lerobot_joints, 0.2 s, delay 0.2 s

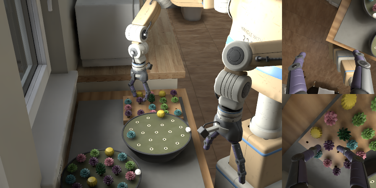R joints 83 67 -122 93 -51 -5 5, 303 -483 78, 0 0 -100, -34 94 0, 42, tips 0 -30 146, 0 29 146. L joints 117 24 -120 95 -69 23 -111, 419 232 300, 0 0 -100, 0 -100 0, 126, tips 0 75 146, 0 -74 147. Torso joints 630. Base. Camera 956 805 982, -39 -76 -53, -88 47 -2
{"right_j1.pos": 82.7, "right_j2.pos": 67.1, "right_j3.pos": -121.8, "right_j4.pos": 93.4, "right_j5.pos": -51.0, "right_j6.pos": -5.1, "right_j7.pos": 5.2, "right_grip.pos": 34, "right_thumb_x.pos": 0.0, "right_thumb_y.pos": -30.0, "right_thumb_z.pos": 145.9, "right_index_x.pos": 0.0, "right_index_y.pos": 29.0, "right_index_z.pos": 146.4, "left_j1.pos": 117.2, "left_j2.pos": 24.2, "left_j3.pos": -120.4, "left_j4.pos": 95.4, "left_j5.pos": -69.1, "left_j6.pos": 22.6, "left_j7.pos": -111.2, "left_grip.pos": 100, "left_thumb_x.pos": 0.0, "left_thumb_y.pos": 74.6, "left_thumb_z.pos": 146.0, "left_index_x.pos": 0.0, "left_index_y.pos": -74.1, "left_index_z.pos": 146.5, "t1.pos": 629.5, "forward.pos": 0.0, "left.pos": 0.0, "turn_left.pos": 0.0}

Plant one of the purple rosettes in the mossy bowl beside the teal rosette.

{"right_j1.pos": 80.4, "right_j2.pos": 65.7, "right_j3.pos": -121.9, "right_j4.pos": 91.4, "right_j5.pos": -48.7, "right_j6.pos": -5.0, "right_j7.pos": 4.8, "right_grip.pos": 34, "right_thumb_x.pos": 0.0, "right_thumb_y.pos": -29.9, "right_thumb_z.pos": 145.9, "right_index_x.pos": 0.0, "right_index_y.pos": 29.5, "right_index_z.pos": 145.8, "left_j1.pos": 117.2, "left_j2.pos": 24.2, "left_j3.pos": -120.4, "left_j4.pos": 95.4, "left_j5.pos": -69.1, "left_j6.pos": 22.6, "left_j7.pos": -111.2, "left_grip.pos": 100, "left_thumb_x.pos": 0.0, "left_thumb_y.pos": 74.6, "left_thumb_z.pos": 146.0, "left_index_x.pos": 0.0, "left_index_y.pos": -74.1, "left_index_z.pos": 146.5, "t1.pos": 629.5, "forward.pos": 0.1, "left.pos": 0.2, "turn_left.pos": 0.0}
